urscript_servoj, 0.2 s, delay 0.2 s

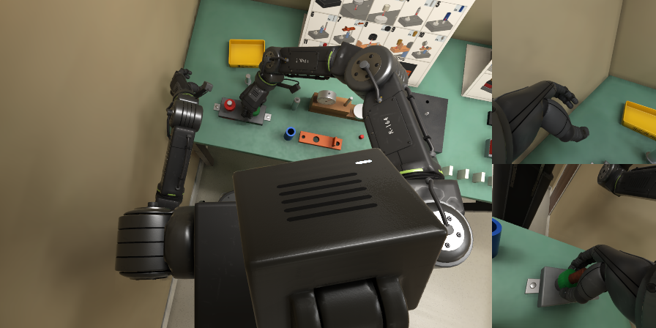R joints 78 1 -135 59 -24 49 65, 432 29 54, 0 2 -100, -70 71 1, 30, tips 14 15 105, 20 58 105, 6 58 105, -8 34 48, -18 34 43. L joints -6 13 -11 118 -11 -65 79, 493 200 145, 44 -38 -82, -66 -75 0, 44, tips 13 -11 104, 20 -68 105, 5 -67 105, -8 -34 55, -18 -33 51. Torso joints 905. Base. Camera 119 62 1004, 15 0 -99, -2 -100 0
servoj([1.3575, 0.0240, -2.3511, 1.0298, -0.4125, 0.8511, 1.1380]) # right
rq_move(160) # right
set_thumb([0.014, 0.015, 0.105]) # right
set_index([0.020, 0.058, 0.105]) # right
set_middle([0.006, 0.058, 0.105]) # right
set_ring([-0.008, 0.034, 0.048]) # right
set_little([-0.018, 0.034, 0.043]) # right
servoj([-0.1025, 0.2292, -0.1853, 2.0590, -0.1844, -1.1340, 1.3706]) # left
rq_move(116) # left
set_thumb([0.013, -0.011, 0.104]) # left
set_index([0.020, -0.068, 0.105]) # left
set_middle([0.005, -0.067, 0.105]) # left
set_ring([-0.008, -0.034, 0.055]) # left
set_little([-0.018, -0.033, 0.051]) # left
set_torso([0.905])
set_base([0.000, 0.000, 0.0000])

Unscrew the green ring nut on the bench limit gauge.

servoj([1.2346, -0.1000, -2.1929, 0.7216, -0.7259, 1.2712, 0.8996]) # right
rq_move(211) # right
set_thumb([0.011, 0.038, 0.099]) # right
set_index([0.018, 0.047, 0.102]) # right
set_middle([0.005, 0.047, 0.102]) # right
set_ring([-0.009, 0.035, 0.047]) # right
set_little([-0.018, 0.035, 0.043]) # right
servoj([-0.1022, 0.2289, -0.1859, 2.0575, -0.1847, -1.1329, 1.3708]) # left
set_middle([0.005, -0.068, 0.105]) # left
set_base([0.000, 0.000, -0.0001])
